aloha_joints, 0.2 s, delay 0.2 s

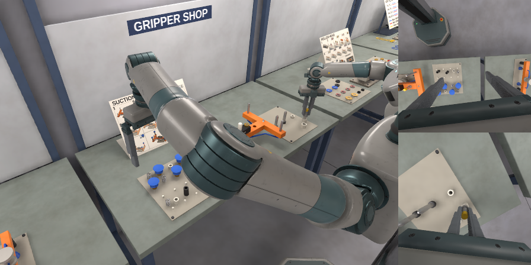R joints 111 73 -119 98 -86 80 68, 538 -543 65, 0 0 -100, -71 -71 0, 17. L joints -23 131 31 88 127 -92 18, 544 469 376, 0 0 -100, 0 100 0, 128. Torso joints 683. Base. Camera 9 785 887, 59 -55 -59, -69 -73 -2
[-0.402, 2.295, 0.535, 1.531, 2.224, -1.606, 0.314, 1.00, 1.932, 1.279, -2.077, 1.715, -1.495, 1.401, 1.192, 0.13, 0.683, 0.000, 0.000, 0.000]

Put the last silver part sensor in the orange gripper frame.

[-0.402, 2.298, 0.536, 1.524, 2.227, -1.611, 0.311, 1.00, 2.017, 1.188, -2.034, 1.763, -1.420, 1.493, 1.319, 0.00, 0.680, 0.000, 0.000, 0.000]
